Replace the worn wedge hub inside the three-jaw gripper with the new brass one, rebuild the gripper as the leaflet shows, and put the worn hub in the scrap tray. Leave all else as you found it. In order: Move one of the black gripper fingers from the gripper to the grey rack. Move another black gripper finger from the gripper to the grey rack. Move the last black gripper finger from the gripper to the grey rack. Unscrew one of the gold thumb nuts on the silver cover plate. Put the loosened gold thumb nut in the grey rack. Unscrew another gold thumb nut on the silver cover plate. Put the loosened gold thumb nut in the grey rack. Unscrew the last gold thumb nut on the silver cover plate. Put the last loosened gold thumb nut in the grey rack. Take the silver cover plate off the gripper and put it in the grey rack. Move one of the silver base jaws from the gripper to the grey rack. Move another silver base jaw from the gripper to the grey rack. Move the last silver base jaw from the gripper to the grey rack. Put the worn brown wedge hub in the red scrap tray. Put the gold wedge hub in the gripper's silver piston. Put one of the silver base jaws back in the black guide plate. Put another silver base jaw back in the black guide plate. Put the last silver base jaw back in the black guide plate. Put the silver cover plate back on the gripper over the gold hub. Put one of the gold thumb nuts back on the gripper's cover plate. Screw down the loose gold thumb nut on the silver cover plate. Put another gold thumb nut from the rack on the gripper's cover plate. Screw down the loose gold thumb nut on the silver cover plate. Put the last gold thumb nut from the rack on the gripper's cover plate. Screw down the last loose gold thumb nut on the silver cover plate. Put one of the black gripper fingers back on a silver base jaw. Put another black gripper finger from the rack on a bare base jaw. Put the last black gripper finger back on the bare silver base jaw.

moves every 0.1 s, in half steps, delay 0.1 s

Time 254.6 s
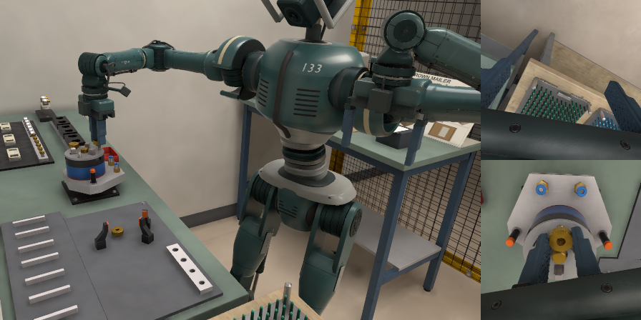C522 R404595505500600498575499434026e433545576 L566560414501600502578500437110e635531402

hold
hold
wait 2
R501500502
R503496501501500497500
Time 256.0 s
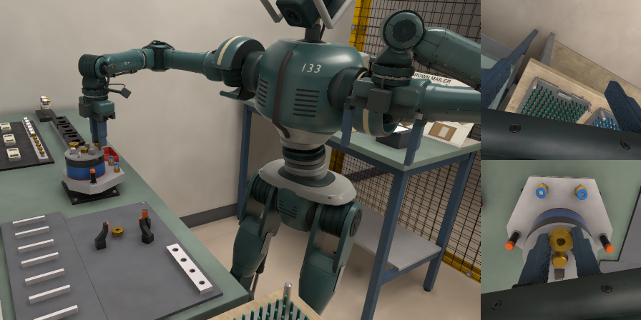C522 R404597506501600498575498434026e433545577 L566560414501600502578500437110e635531402

R500508500
hold
hold
R500504500499516498500
R500504500499536498500
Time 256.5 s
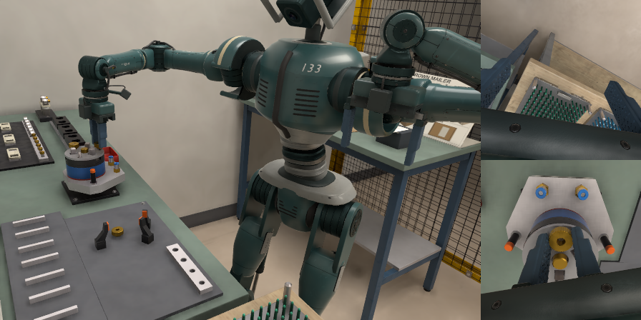C522 R404597506501600498575498434026e433545577 L566560414501600502578500437110e635531402

R500504500500568500500
R500506500499596498500
R500506500499608498500
R500506500500612500500
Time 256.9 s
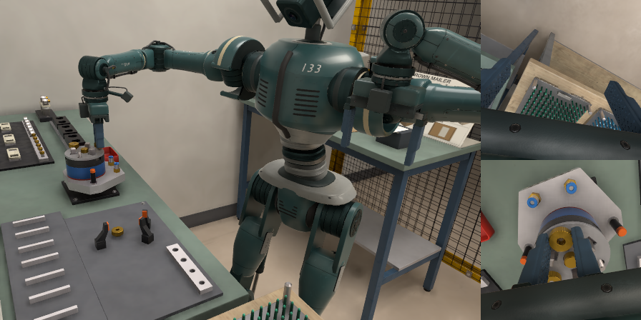C522 R403598506500600498536498407026e433545577 L566560414501600502578500437110e635531402

R500506500500612500500
R500506500499612498500
R500506500500612500500
R500506500500612500500
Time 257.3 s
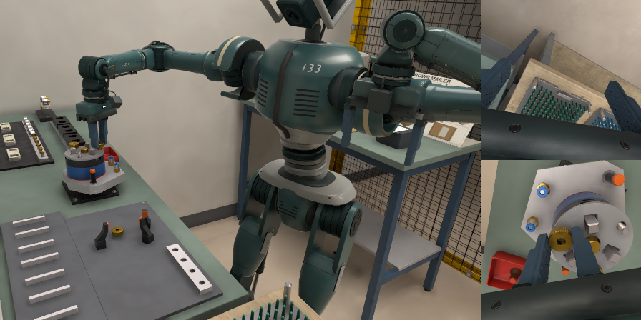C522 R402598507499600498455498411026e433545577 L566560414501600502578500437110e635531402

R500506500500612500500
R501506502500614500500
R501506502500612500500
R503506501500612500500
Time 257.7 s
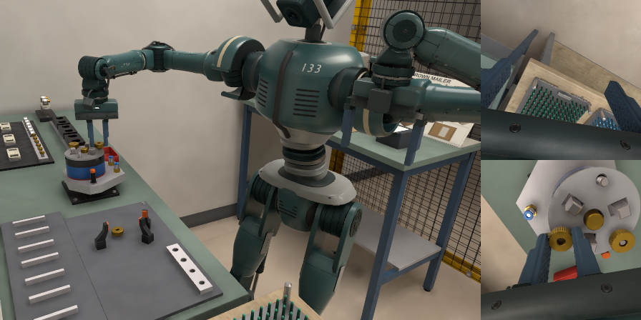C522 R402598508498600500406498465026e433545576 L566560414501600502578500437110e635531402

R503506501500612500500
R503506501500612500500
R503506501500612500500
R503506501500612500500
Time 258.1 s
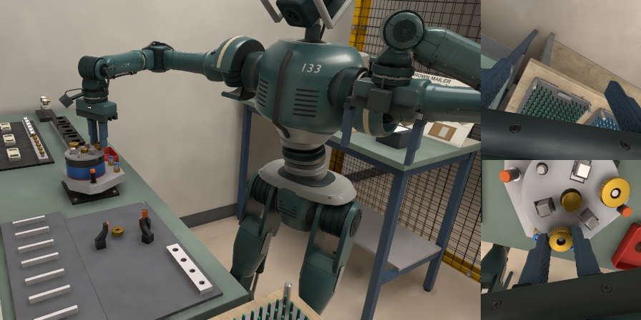C522 R403598509498600501417498555026e433545577 L566560414501600502578500437110e635531402

R503504501502612499500
R503504501501612497500
R503504501499612498500
R503504501500612500500
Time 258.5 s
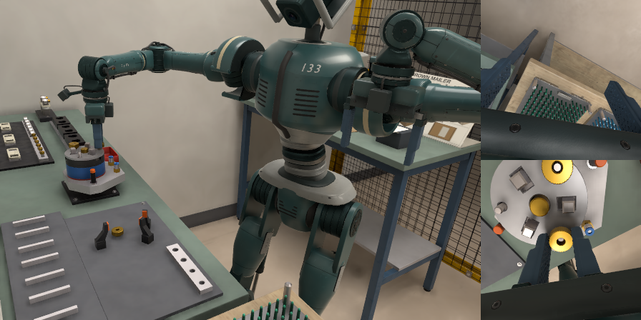C522 R405598509500600502486498599026e433546576 L566560414501600502578500437110e635531402

R503504501499614498500
R502504499499612498500
R502504499500612500500
R502504499500612500500
